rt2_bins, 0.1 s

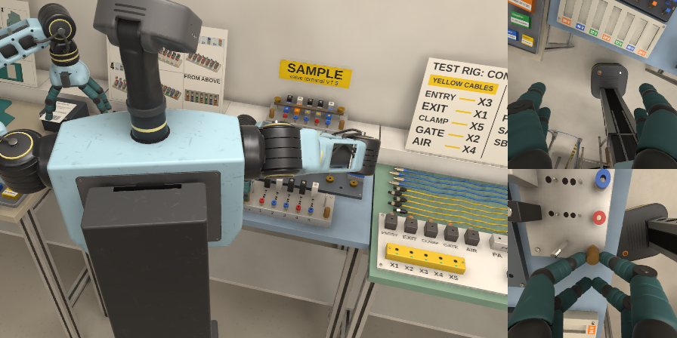R 349 -197 51, 0 0 -100, -97 26 0, 13, tips 18 -14 131, 19 15 131, -19 6 129, -19 -8 129. L 362 204 341, 0 0 -100, 0 -100 0, 112, tips 19 66 131, 19 -66 131, -19 -66 131, -19 66 131. Base. Camera -620 -89 992, 75 -11 -66, -11 -99 4

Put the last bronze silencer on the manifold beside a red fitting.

0 125 128 128 128 128 167 216 128 126 128 128 130 128 128 129 128 128 126 128 128 128 128 128 128 128 0 128 128 128 128 128 128 128 128 128 128 128 128 128 128 128
